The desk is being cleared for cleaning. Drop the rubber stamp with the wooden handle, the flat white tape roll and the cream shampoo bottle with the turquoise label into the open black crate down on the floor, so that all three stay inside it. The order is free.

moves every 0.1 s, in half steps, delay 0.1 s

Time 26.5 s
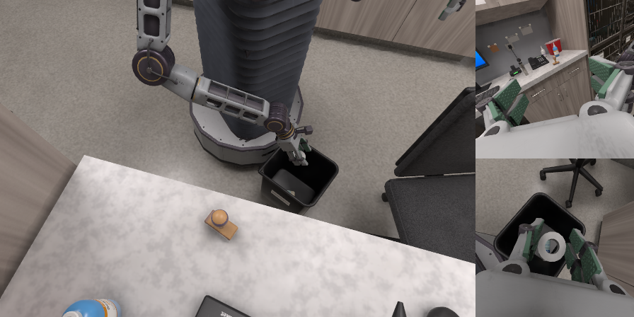C564 R563742372553584484470501405050e442654403 L595596391428507431431502572112e610657503

R512600518499490502500
R506592516499492502500
R502578512500492500500
R496560505
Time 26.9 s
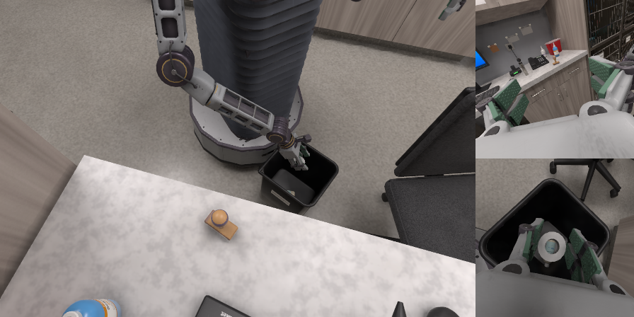C564 R568764377554584488478501402050e457657405 L595596391428507431431502572112e610657503

R494536500499498502500
R494514500
hold
R496498498
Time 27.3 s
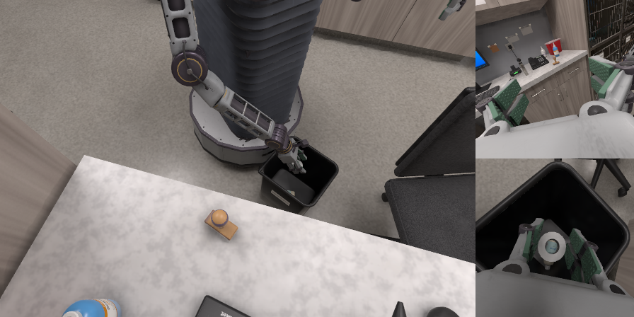C564 R568773378554584490481500402050e465657406 L595596391428507431431502572112e610657503

hold
hold
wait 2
R498498499
R496498498
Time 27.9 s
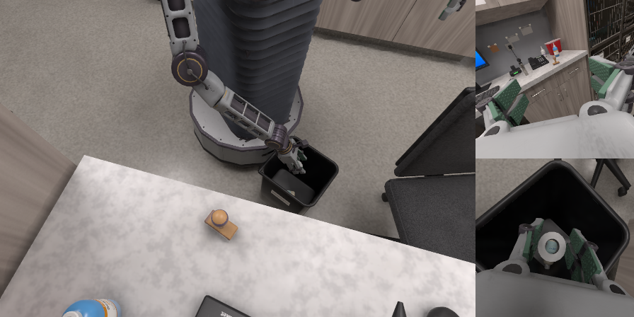C564 R567773378553584490481500402050e465657406 L595596391428507431431502572112e610657503

hold
hold
hold
R499496502500500500526
hold
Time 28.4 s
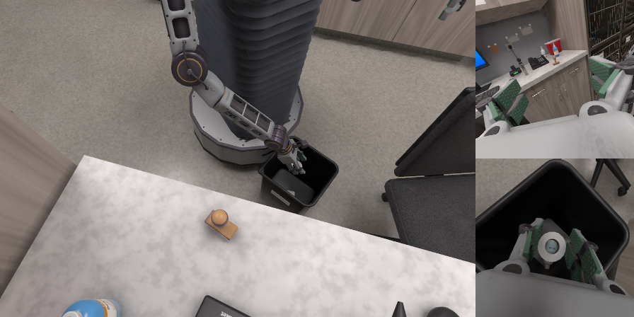C564 R567774377553584490481500402050e465657405 L595596391428507431431502572112e610657503

hold
hold
hold
hold
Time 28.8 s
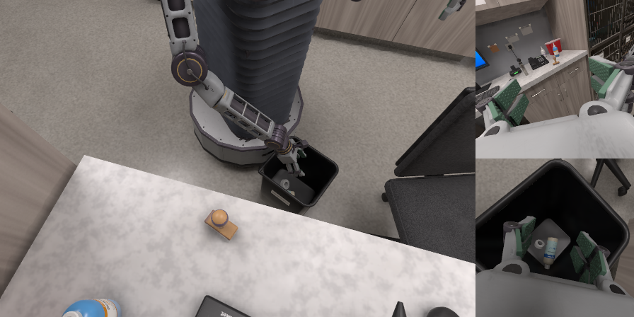C564 R567774377553584490481500402076e465657405 L595596391428507431431502572112e610657503

R498492499
R494480493501504498500
R486460486501506498500
R479436478499510497500e437496489
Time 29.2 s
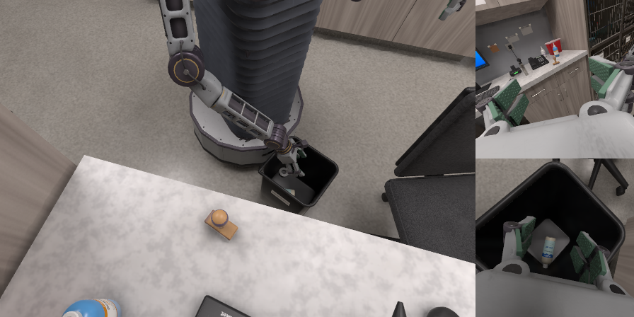C564 R566771376554584489479501402076e462657405 L595596391428507431431502572112e610657503

R473418471499514497500
R470410468499514497500
R471406466499514497500
R470404464499516497500
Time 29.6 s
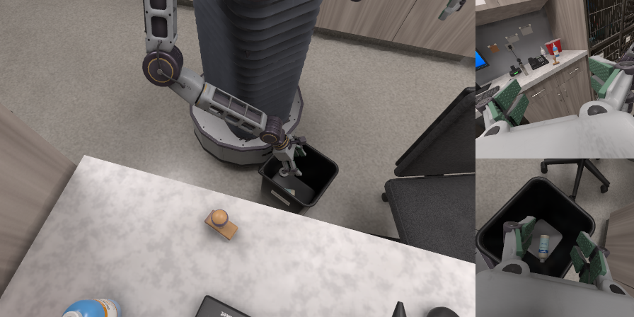C564 R560753369553583483470500405076e446656404 L595596391428507431431502572112e610657503

R469404465499516497500
R469404465501516498500
R469404465501514498500
R468404467500514500500
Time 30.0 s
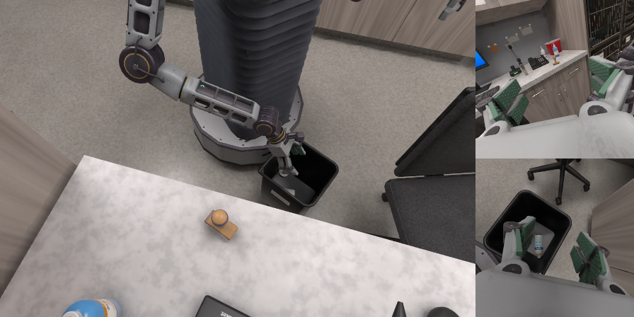C564 R553732361552582477458501409076e432651403 L595596391428507431431502572112e610657503

R466404467498516499500e459472483
R467404465498516499500
R467404465500514500500
R466406467500514500500
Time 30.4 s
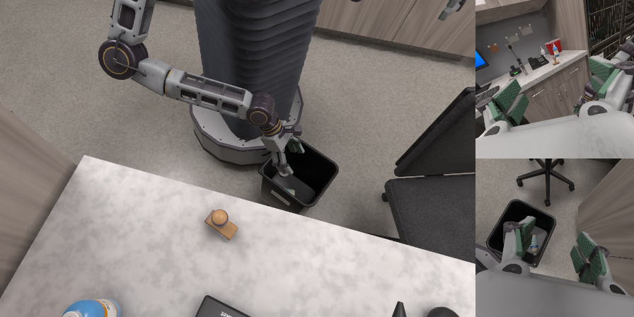C564 R545711354549582470448500415076e422645400 L595596391428507431431502572112e610657502

R465404464500514500500
R465406464500514500500
R464406461500514500496
R464406461500514500500
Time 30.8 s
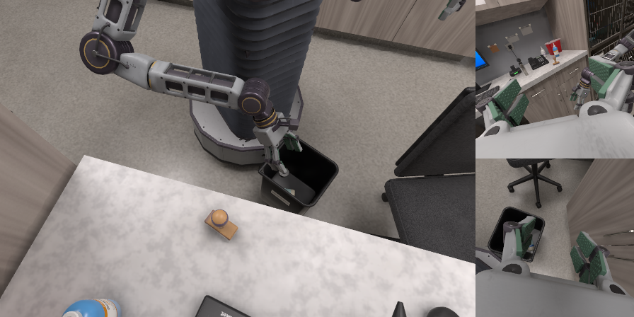C564 R537690346546582465439500421076e415638397 L595596391428507431431502572112e610657502

R462406461500514500500
R462406461500514500500
R460408460500514500500
R459408457500512500500
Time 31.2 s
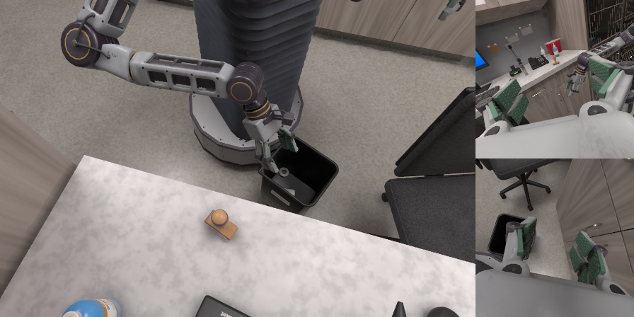C564 R528670337542581460431500428072e409629393 L595596391428507431431502572112e610657502

R460410455500512500500
R460412455500514500500
R458412455500512500500
R456414454500512500500
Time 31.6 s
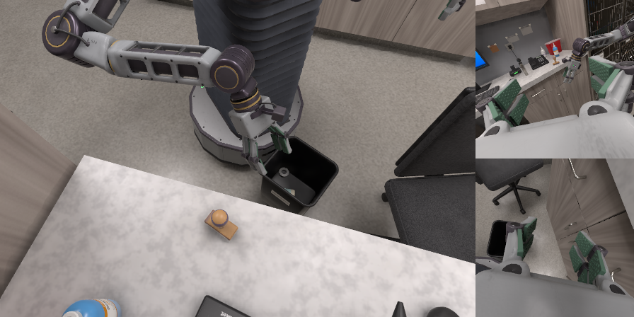C564 R519651327538581456424501435072e404620389 L595596391428507431431502572112e610657503

R455416451499512502500
R454418449499512502500
R455418447500512500500
R453420446500510500500
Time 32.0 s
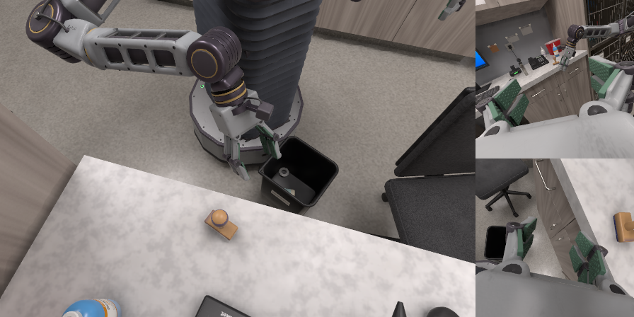C564 R509633315534582453419500442072e402612386 L595596391428507431431502572112e610657503

R452422443500510500500
R451426441500512500500
R452428439500512500500
R452434439499510502500
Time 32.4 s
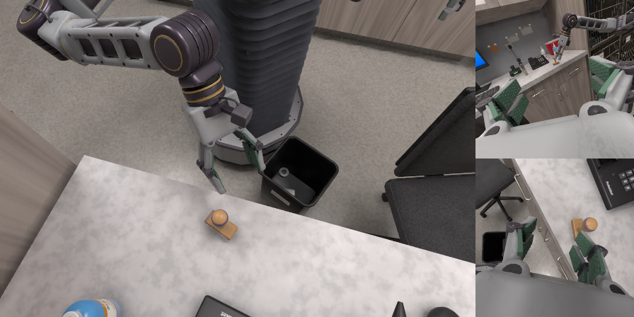C564 R498617302530582451414501448072e402606383 L594596391428507431431502572112e610657503

R456444445497508501500
R467458460498506499500
R481474477500504500500
R492486492
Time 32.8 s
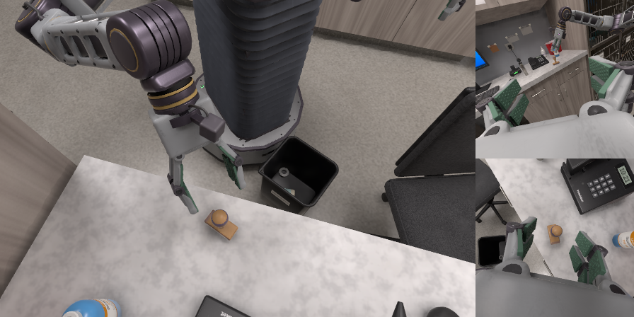C564 R490606291528582450412501453072e404603379 L594596391428507431431502572112e610657503

R497494501497502501500
hold
hold
R501496503
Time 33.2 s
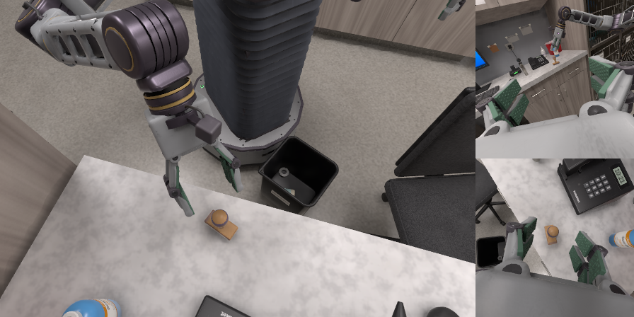C564 R489606290527582449411500454072e404603379 L594596391428507431431502572112e610657503

hold
R503504499
R506516492500498500488
R512538481
R519556471500498500500
R519558469
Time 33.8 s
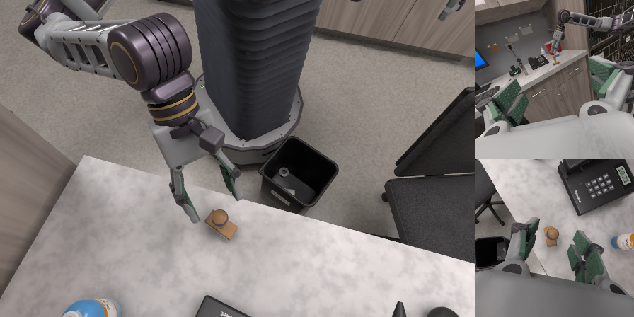C564 R490610287527582449412500453060e406605378 L594596391428507431431502572112e610657503

R517548475500498500500
R512534481
R509522489
R504510495
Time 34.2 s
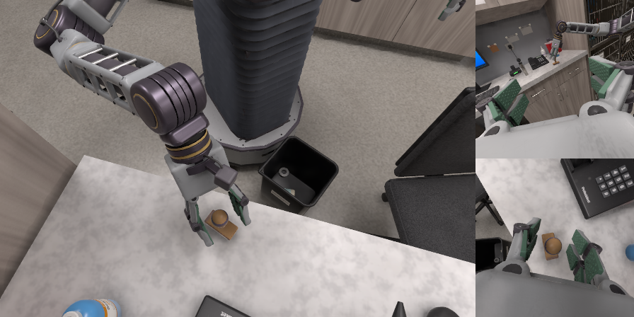C564 R494622281528582450412500452060e410609377 L594596390428507431431502572112e610657503

R502502501
hold
R501496503499500502460
R501496503499500502460
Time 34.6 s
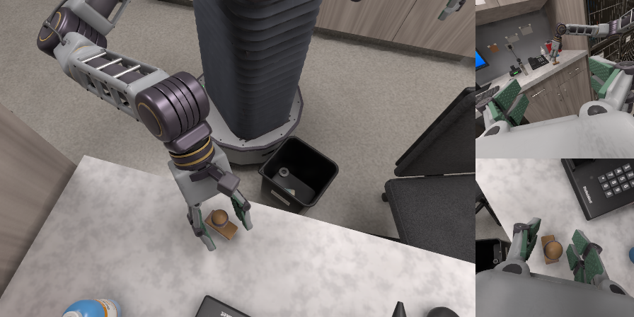C564 R495624280528582450412500452060e411610376 L594596391428507431431502572112e610657503

R501496503500500500460
R501496503500500500460
R499496502500500500490
R498496504498500499490
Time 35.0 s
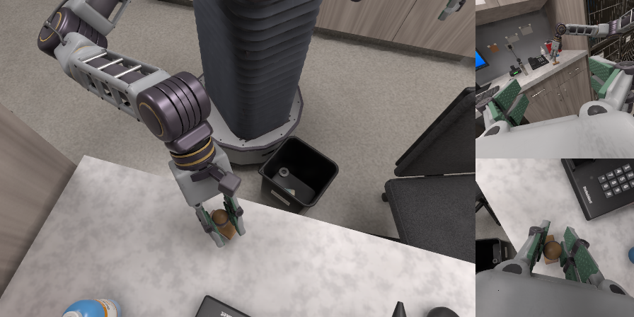C564 R495624280527582450412500452029e411610376 L594596391428507431431502572112e610657503

R500492504498500499490
R501484503
R501472503
R501456503
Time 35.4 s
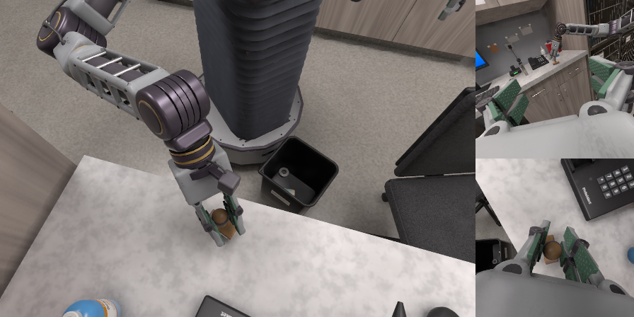C564 R495623280528582449412500452029e411610376 L594596391428507431431502572112e610657503

R501446503
R501456503
R501472503
R501486503
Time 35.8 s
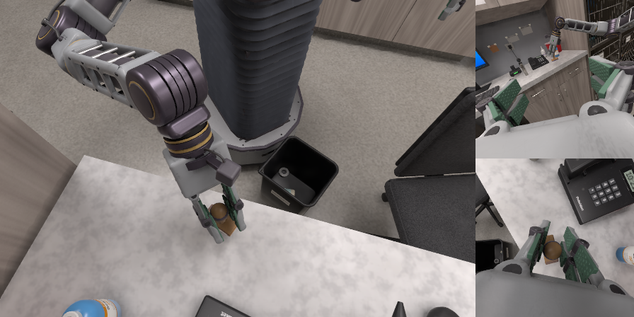C564 R495614280527582450412500452029e413607374 L594596391428507431431502572112e610657503

hold
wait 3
R500496504
R502494505
hold
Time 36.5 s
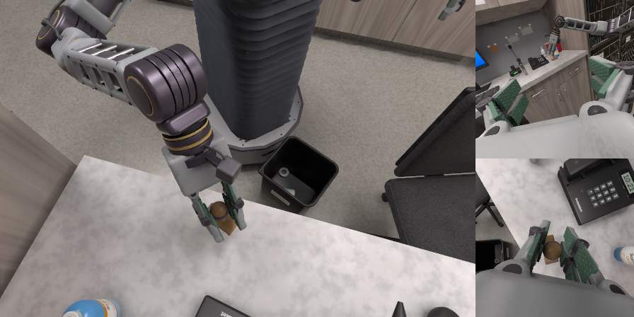C564 R495613280528582449412500452029e413607374 L594596391428507431431502572112e610657503

hold
hold
R508496516500498500500
R521494533500496500500
R538496555502492501500
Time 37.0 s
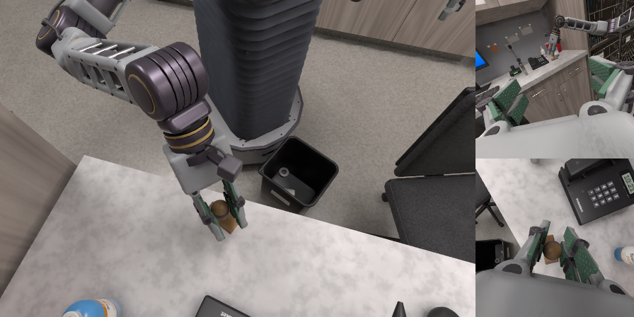C564 R496612281528582450413500451029e413607374 L594596390428507431431502572112e610657503

R552502573502488501500
R559512583500486500500
R562524584500484500500e506524507
R560534581503484499500
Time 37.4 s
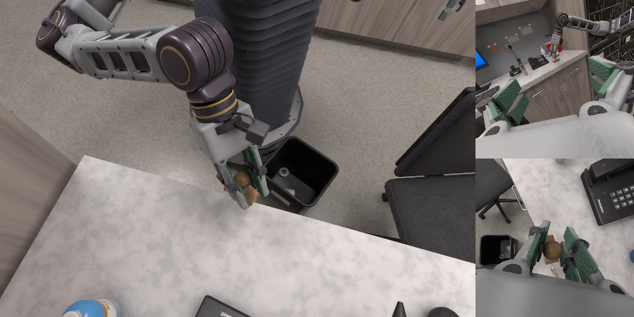C564 R506614296531582452417499445029e412608375 L595596391428507431431502572112e610657503

R558542578503484499500
R556550575500484500500
R553558572500486500500
R550562566500486500500
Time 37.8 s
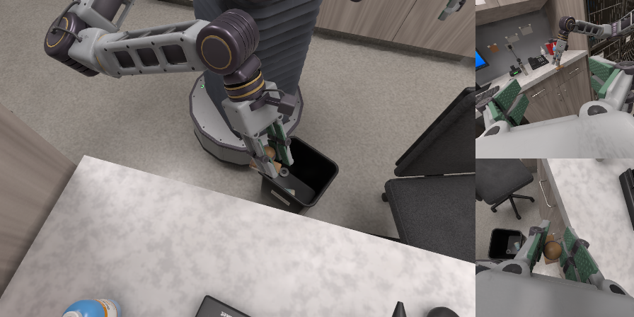C564 R519624313537582456424500435029e413614377 L595596391428507431431502572112e610657502

R549566566500484500500
R546570562501486498500
R545574560501486498500
R542576556500486500500
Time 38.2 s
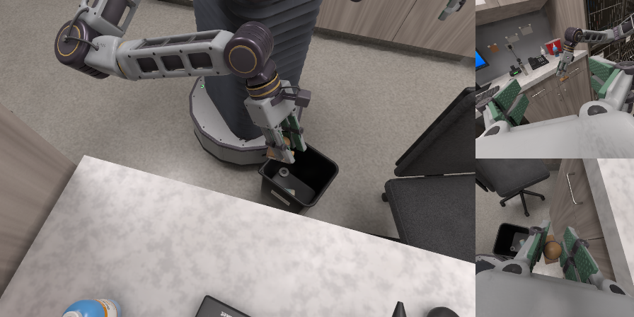C564 R530639327542582461431500427029e414620380 L595596391428507431431502572112e610657502

R539580553500486500500
R539582553500486500500
R537582552500488500500
R534582549500488500500
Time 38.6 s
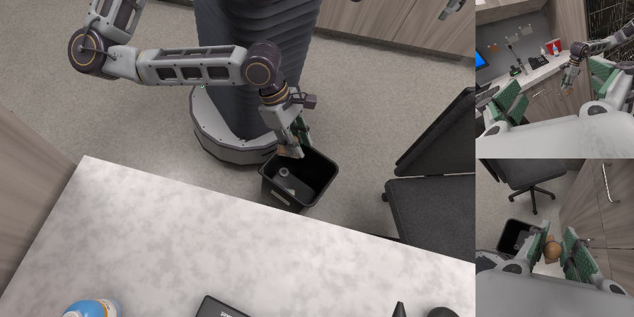C564 R539657339545582465440500420029e417628384 L595596391428507431431502572112e610657502

R535584547500488500500
R533588546500488500500
R531588545500488500500
R529588545500488500500
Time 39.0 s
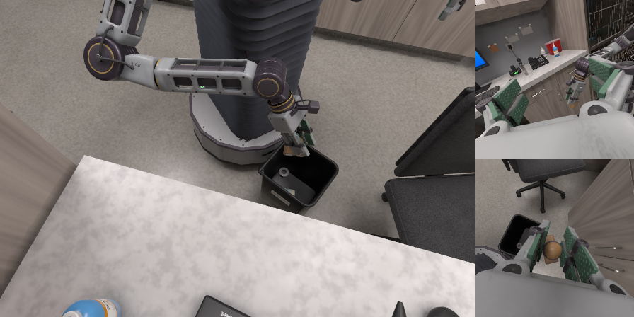C564 R547677349548582470447500415029e421636389 L595596391428507431431502572112e610657502

R528588542500488500500
R527590539500488500500
R526592537500490500500
R524592536500490500500
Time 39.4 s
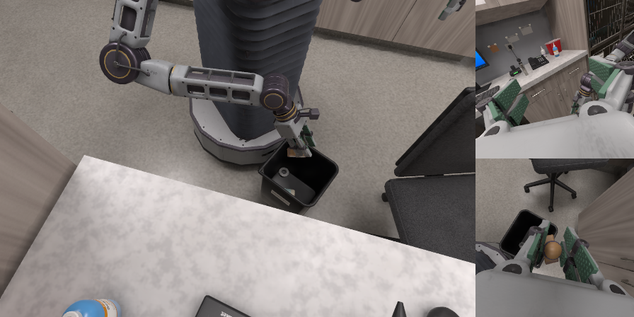C564 R554698358550583475455500411029e427643394 L595596391428507431431502572112e610657502

R522592535500490500500
R520594534502490501500
R519594532502490501500
R518594529500492500500
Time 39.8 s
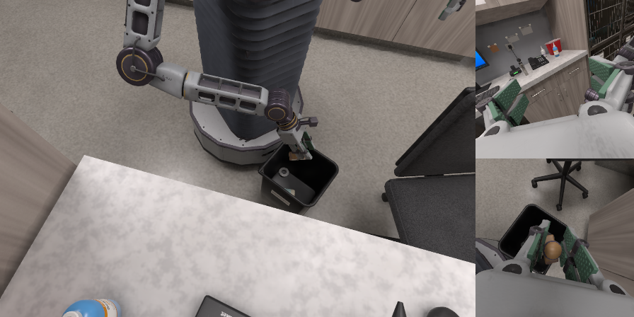C564 R560719366552583479463500407029e434649399 L595596391428507431431502572112e610657502

R516596528500492500500
R513596525500492500500
R512598524499492502500
R509598521499494502500
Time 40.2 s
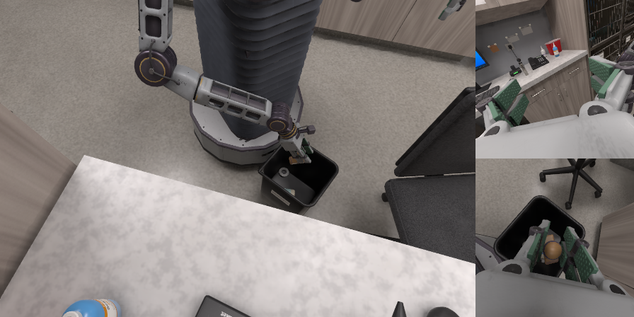C564 R565742372553583483469500405029e443655403 L595596391428507431431502572112e610657502

R508596518501494503500
R504588512502494501500
R501582509e566502502
R498566504499498502500
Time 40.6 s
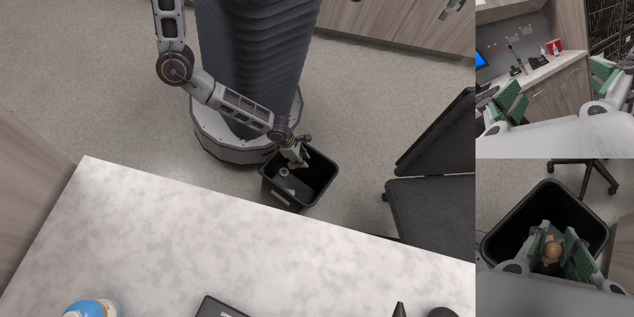C564 R567764377553584487474501403029e456658406 L595596391428507431431502572112e610657502

R497544501
R496522500
hold
R500496500
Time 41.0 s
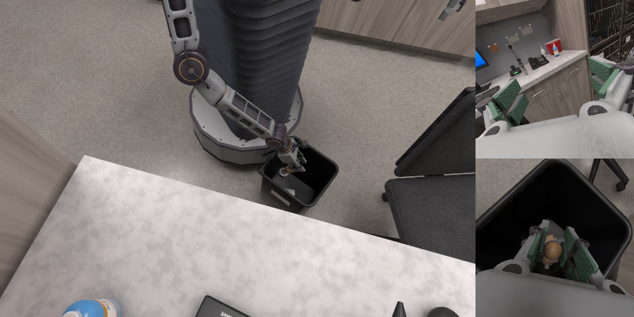C564 R567775378552584487476500403029e466658407 L595596391428507431431502572112e610657503

hold
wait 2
R498498499
R497498497
hold
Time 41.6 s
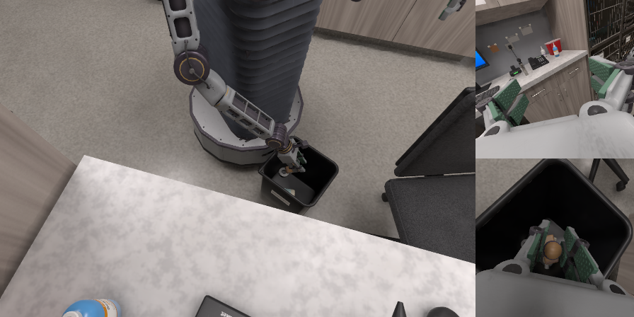C564 R567775378552584487475500403029e466658407 L595596391428507431431502572112e610657503

hold
hold
R499496502500500500540
R499496502500500500540
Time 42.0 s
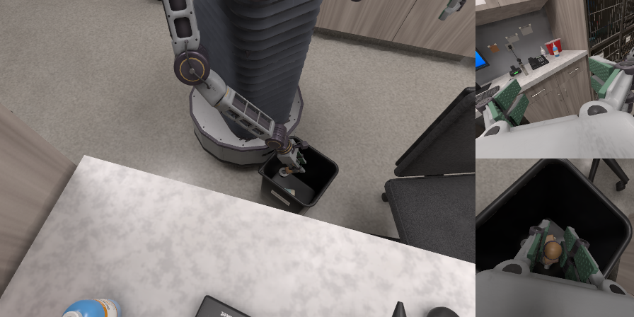C564 R567775377552584487475500403029e466658407 L595596391428507431431502572112e610657503

R499496502500500500540
hold
hold
hold
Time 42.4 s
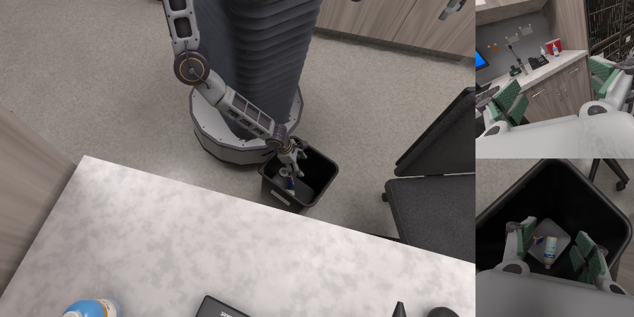C564 R567775378552584487475500403072e466658407 L595596391428507431431502572112e610657503

R498494499
R500480500
R499462502
R499438502
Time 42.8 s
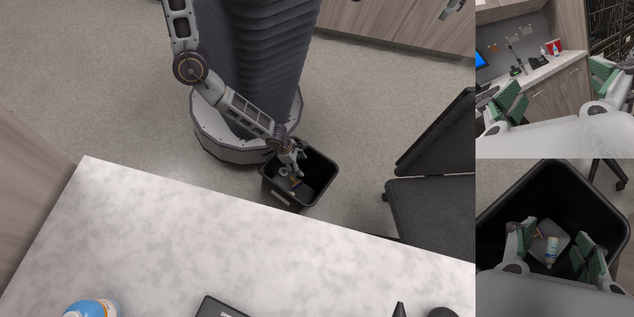C564 R567774377552584487475500403072e464658407 L595596391428507431431502572112e610657503

R499420502
R502408501
R501414503
R499436502
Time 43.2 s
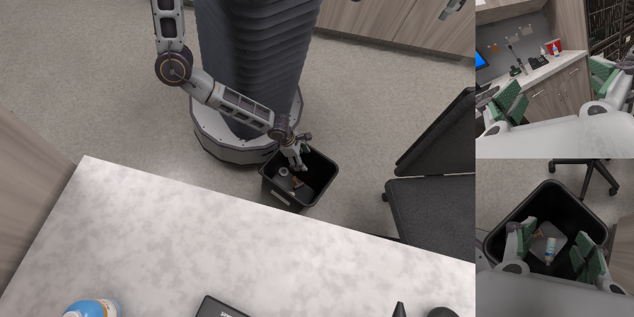C564 R567757377552584487475500403072e452657405 L595596391428507431431502572112e610657503

R500460500
R500480500
hold
hold
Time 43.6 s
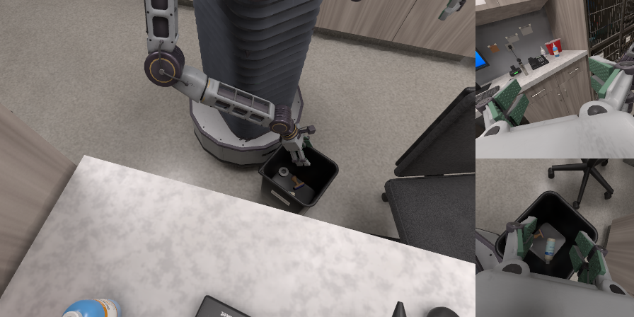C564 R567748377552584487475500403072e447656404 L595596391428507431431502572112e610657503

hold
hold
hold
hold
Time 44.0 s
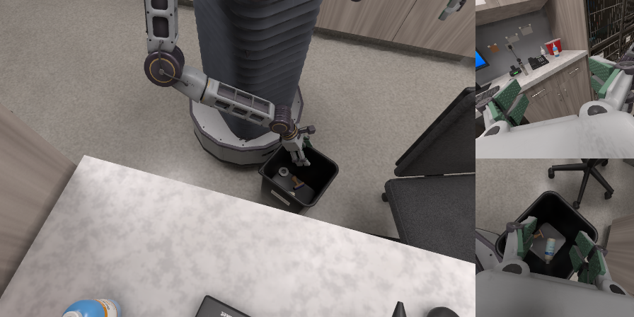C564 R567748377552584487475500403072e447656404 L595596391428507431431502572112e610657503

hold
hold
hold
hold
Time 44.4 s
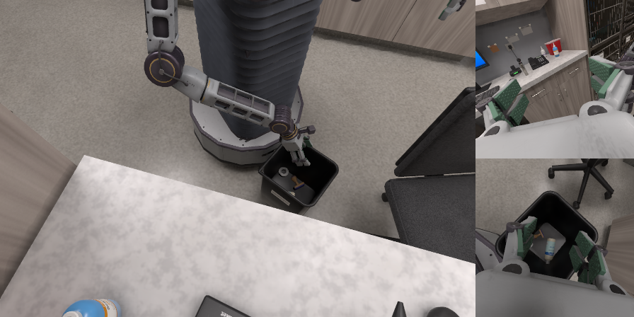C564 R567748377552584487475500403072e447656404 L595596391428507431431502572112e610657503

done
